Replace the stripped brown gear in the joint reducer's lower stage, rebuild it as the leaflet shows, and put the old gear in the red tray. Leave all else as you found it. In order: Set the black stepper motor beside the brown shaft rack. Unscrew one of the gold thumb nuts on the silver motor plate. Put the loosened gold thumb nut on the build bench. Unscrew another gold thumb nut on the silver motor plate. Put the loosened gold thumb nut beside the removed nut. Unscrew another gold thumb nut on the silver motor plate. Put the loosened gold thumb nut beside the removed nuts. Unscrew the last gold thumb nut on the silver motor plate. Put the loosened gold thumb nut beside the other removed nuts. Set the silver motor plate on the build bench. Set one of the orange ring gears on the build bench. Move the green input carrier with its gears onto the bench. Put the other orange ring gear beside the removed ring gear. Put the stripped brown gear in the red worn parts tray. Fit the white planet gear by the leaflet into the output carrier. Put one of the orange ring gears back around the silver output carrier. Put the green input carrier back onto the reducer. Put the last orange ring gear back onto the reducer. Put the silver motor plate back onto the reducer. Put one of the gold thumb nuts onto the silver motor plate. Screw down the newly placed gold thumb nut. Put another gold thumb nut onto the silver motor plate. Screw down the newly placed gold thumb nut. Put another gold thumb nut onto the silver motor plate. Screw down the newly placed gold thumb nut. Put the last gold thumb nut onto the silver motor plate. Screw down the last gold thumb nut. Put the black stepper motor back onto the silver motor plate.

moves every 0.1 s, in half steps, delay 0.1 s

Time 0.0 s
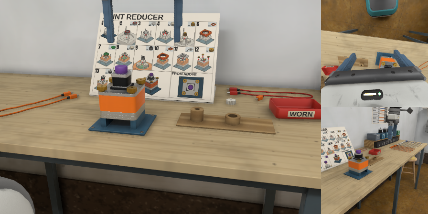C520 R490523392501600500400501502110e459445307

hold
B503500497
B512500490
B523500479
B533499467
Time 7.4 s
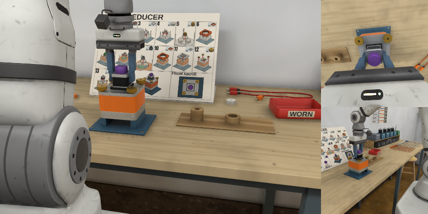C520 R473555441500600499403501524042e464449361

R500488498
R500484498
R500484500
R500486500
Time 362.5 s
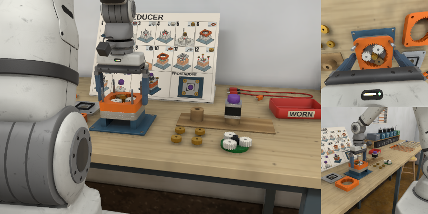C520 R473570440501600499403501523110e465452368

R500500500
hold
R500500500500500500495
hold
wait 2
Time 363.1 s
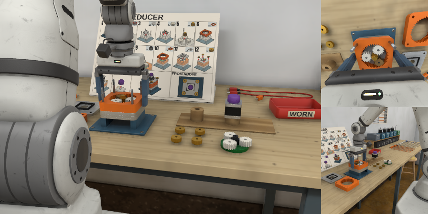C520 R473571440501600499403501523105e465452368

R500500500500500500495
hold
R500500500500500500495
hold
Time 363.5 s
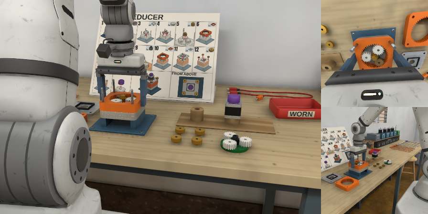C520 R473571440501600499403501523098e465452368

R500498500500500500495
hold
R500498500500500500495
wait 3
R500494500
R500490500
R500488500
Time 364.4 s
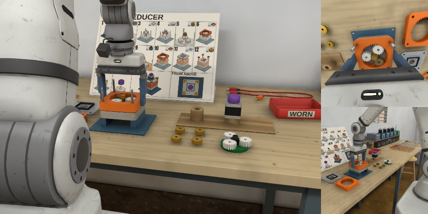C520 R473570440501600499403501523097e465452368

R500488498
R500488498
R500488500
R500490500
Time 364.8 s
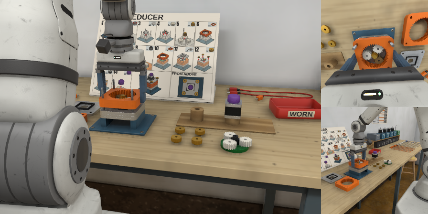C520 R473568440501600499403501523097e465451367

R498490500
R498490500
R498488500
R500488500
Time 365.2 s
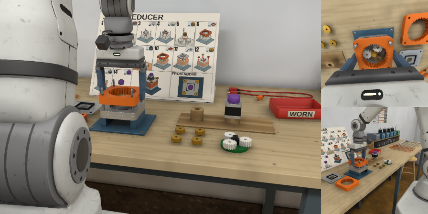C520 R473566440501600499403501523097e464451366

hold
R500496500
R500498500
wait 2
R500492500
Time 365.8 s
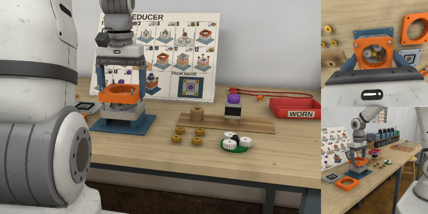C520 R473565440501600499403501523097e464450365

R500484498
R500478498
R500478500
R498480500
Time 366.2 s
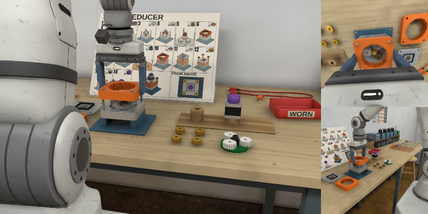C520 R473562440501600499403501523097e464450363

R498480500
R500480500
R500480500
R500480500
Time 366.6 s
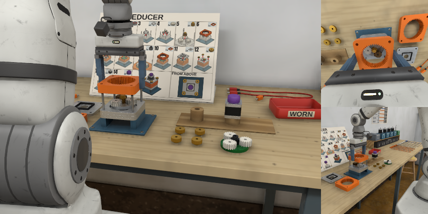C520 R473558440501600499403501523097e464449361

R500482500
R500488500
hold
hold
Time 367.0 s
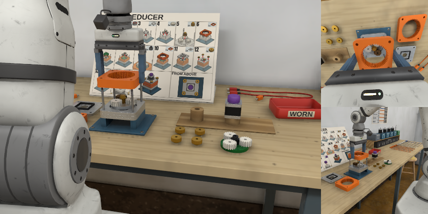C520 R473555440501600499403501523097e464449360

R500488500
R496474500
R486464498
R472464497
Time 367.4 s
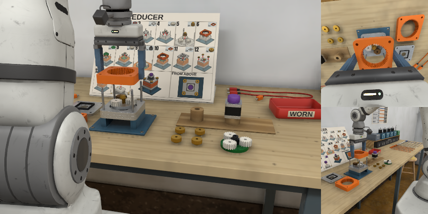C520 R472552440501600499403501523097e464448359

R450476496
R430492494
R418502494
R414502494
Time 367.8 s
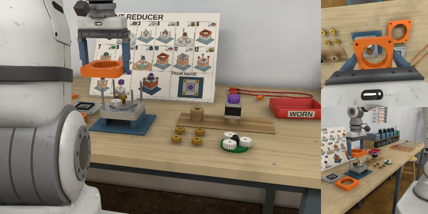C520 R461548439501600499403501523097e461447356

R414502494
R414504492
R414506492
R420514493
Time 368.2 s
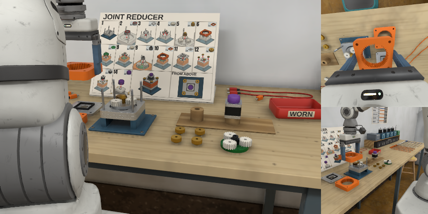C520 R444549438501600499403502523097e457447355

R442536495
R466562496
R486580498
R494582499500502500500
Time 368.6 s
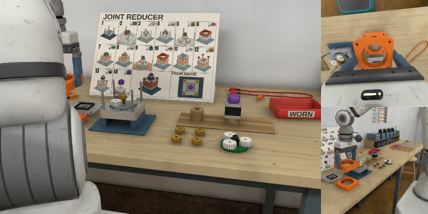C520 R433558437501600499403501523097e453449359

R500574500
R500560500
R500546498
R500532500
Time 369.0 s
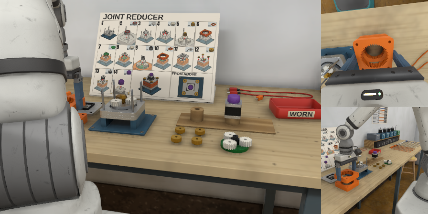C520 R433573437501600499403501524097e451452368

R502516500
hold
hold
hold
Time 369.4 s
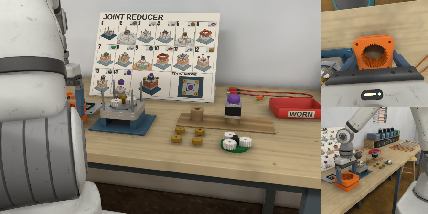C520 R433576437501600499403501524097e450453370

hold
R500502500
R500504500
R500504500
R500504500
hold
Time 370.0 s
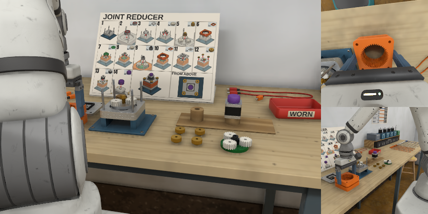C520 R433577437501600499403501524097e450453371

R500502500
R500502500
R500504500
R500504500
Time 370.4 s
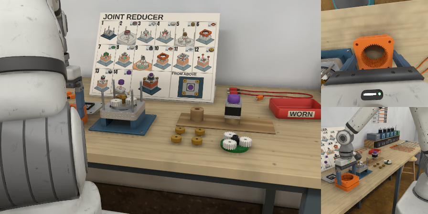C520 R433578437501600499403501524097e450454371

R500504500
R500504500
R500504502
hold
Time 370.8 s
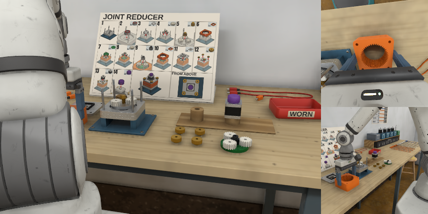C520 R433579437501600499403501524097e450454372

R500500500
hold
hold
hold
hold
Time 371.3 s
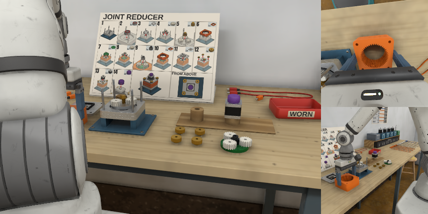C520 R433579437501600499403501524097e450454372

hold
R500500500500500500514
hold
hold
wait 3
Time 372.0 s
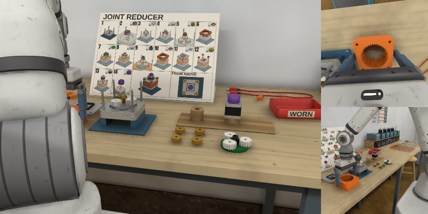C520 R433579437501600499403501524110e450454372

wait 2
R500490500
R500478500
R502464500
R502458498
R500462500
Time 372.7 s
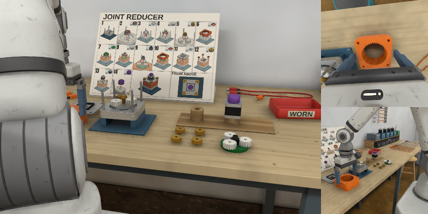C520 R433575437501600499403501524110e450453370

R500472500
R500486500
hold
hold
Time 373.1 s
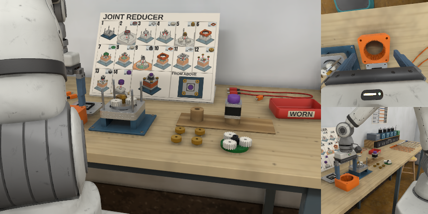C520 R433569437501600499403501524110e451451366

hold
R498484500500498500495
R498468502500494500500
R498448500500492500500
R500438500500490500495
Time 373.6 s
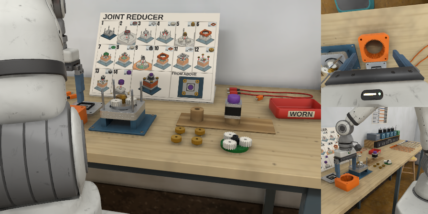C520 R433566437501600499402501522105e452450364

R512428503500486500500
R530428505500480500495
R555450512500476500500
R574476519500474500495
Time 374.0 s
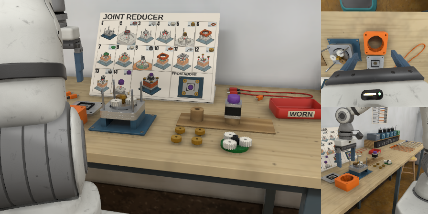C520 R435552438501600500401501512095e454448358

R586494522498472500500
R588500522500472498495
R588500518500472498500
R588502518500472498495
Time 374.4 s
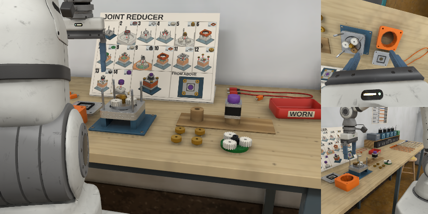C520 R451549442501600499400501493085e458448358

R583514518500474500500
R573530515500478500495
R545550507500486498500
R520562502500492498495
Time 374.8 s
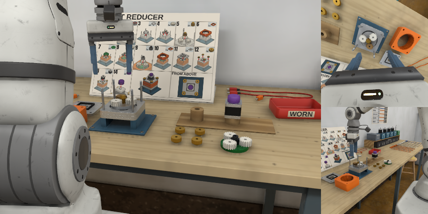C520 R468552445500600500403500475075e463450363

R502560500
R500546498500500500495
R500524498
R500508498502502500495
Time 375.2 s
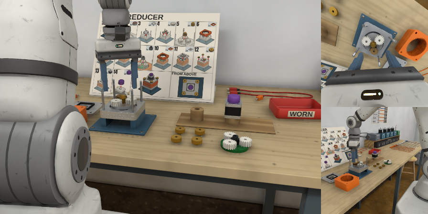C520 R471563445501600499404501471065e464452368

hold
R500498500500500500495
hold
R500500500500500500495
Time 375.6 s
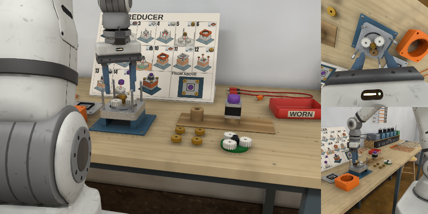C520 R471564445501600500404501472055e464452369

hold
R500500500500500500495
hold
R500500500500500500495
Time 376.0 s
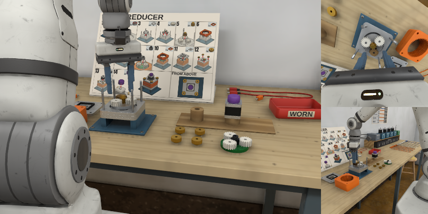C520 R471564445501600500404501472045e464452369

R500504500
R500510500
R502516500
R504516500
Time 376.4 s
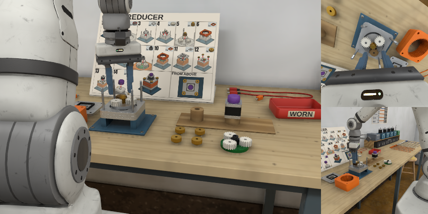C520 R471565445501600500404501472040e464452369

R504514500
R502514500
R500510500
hold
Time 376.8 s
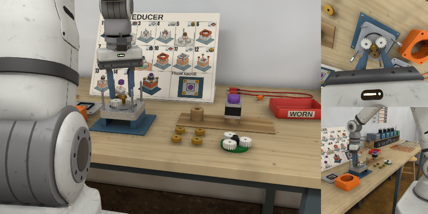C520 R471568446501600500404501472040e464453371

hold
hold
R500500500500500500497
hold
hold
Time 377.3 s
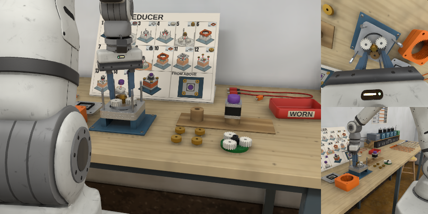C520 R471569446501600500404501472040e464453371

R500500500500500500497
hold
R500498500500500500497
hold
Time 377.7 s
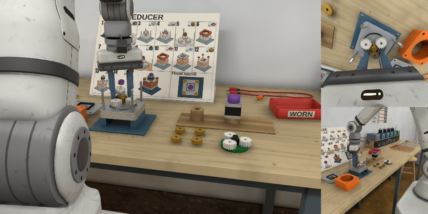C520 R471569446501600500404501472031e464453372

R500500500500500500497
hold
R500500500500500500497
hold
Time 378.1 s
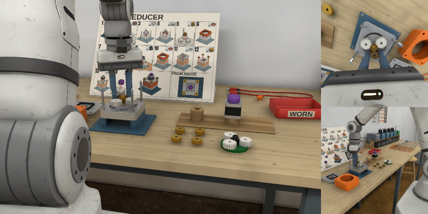C520 R471569446501600500404501472026e464453372

R500498500500500500497
R500500500
hold
R500500498500500500497
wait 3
R500498500
R500496500
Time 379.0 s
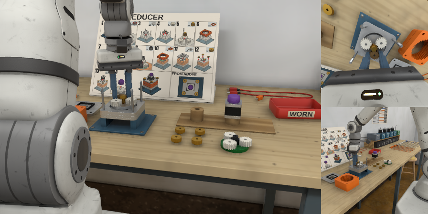C520 R471569446501600500404501472025e464453371

R500492500
R500492500
R500492500
R500492500
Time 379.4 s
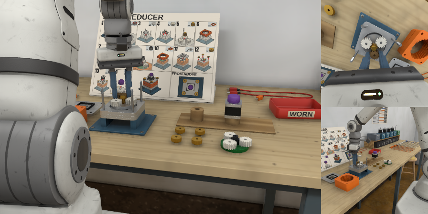C520 R471568446501600500404501472025e464453371

R500492500
R500492500
R502494500
R502494500
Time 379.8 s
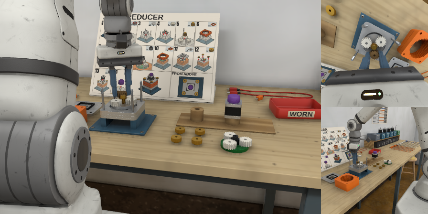C520 R471566446501600500404501472025e464452370

R500492500
R500492500
R500494500
hold
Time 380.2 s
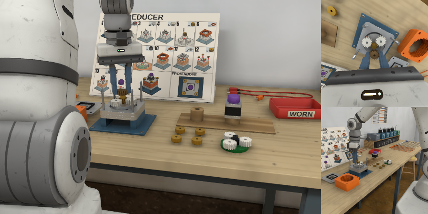C520 R472565446501600500404501472025e464452369

hold
hold
R498486498
R498468498
R502448498
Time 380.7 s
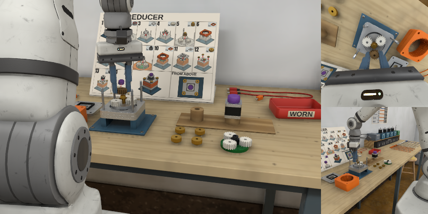C520 R471563446501600500404501472025e464452369

R510438497
R540442501500504500500
R570456504500506500500
R594480509500508500500
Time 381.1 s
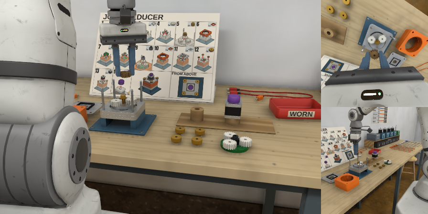C520 R477552445501600500404501473025e465450363

R600496508498510500500
R604502508498510498500
R608504509500510498500
R608502509500510498500
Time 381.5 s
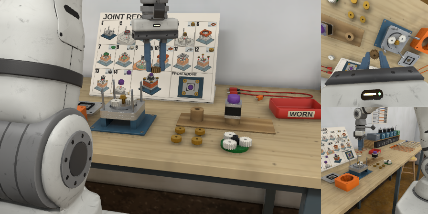C520 R497550447501600499402501480025e471451366

R606500508500510500500
R602500508500508500500
R602502508500508498500
R602504506500510498500
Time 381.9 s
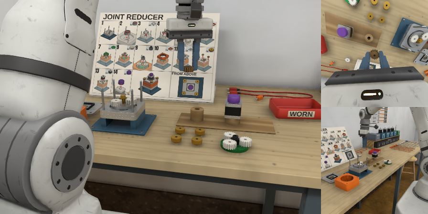C520 R519551449500600499401500486025e480455371

R602504506500510500500
R604504504500510500500
R604504504500510498500
R604502504500510498500
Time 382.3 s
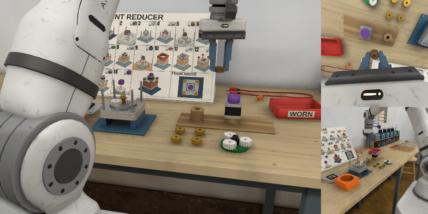C520 R540551450500600499400500493025e490461377

R604500504500508498500
R604502506500508498500
R602508508500508500500
R602512508500508500500
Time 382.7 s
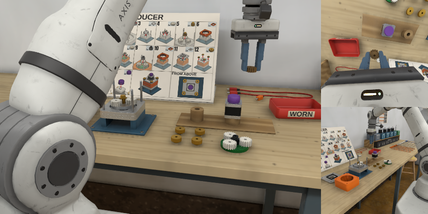C520 R561552451501600499400501499025e502469381

R602516506502508498500
R602518506502508498500
R600522506500508500500
R592538507500508500500
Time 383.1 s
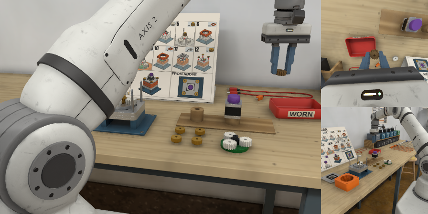C520 R582555453501600500400501505025e515482387

R578552507500506498500
R546564505500504498500
R520568504
R502556502
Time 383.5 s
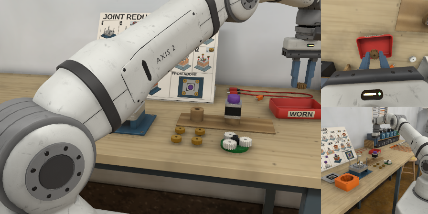C520 R595566454501600499400501509025e527500391

R500540500
R500520500
R498508500
hold
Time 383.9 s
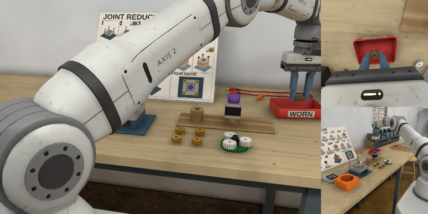C520 R595574454501600499400501509025e528502392

hold
R500512500
R500528500
R500536500
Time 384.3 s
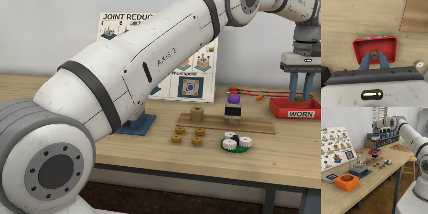C520 R595575454501600499400501509025e527502392

R500534500
R500520500
hold
hold
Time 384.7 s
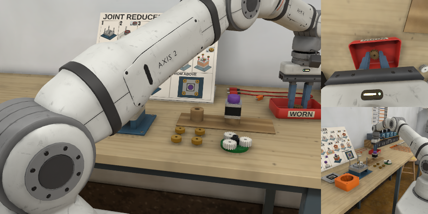C520 R595581454501600499400501509025e528504392

hold
R500500498
R500504498
hold
R500506500
R500506500
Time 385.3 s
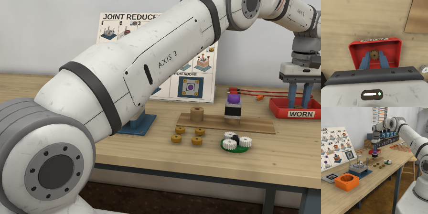C520 R595581454501600499400501509025e528504392

R500506500
R502504500
R500504500
R500504500
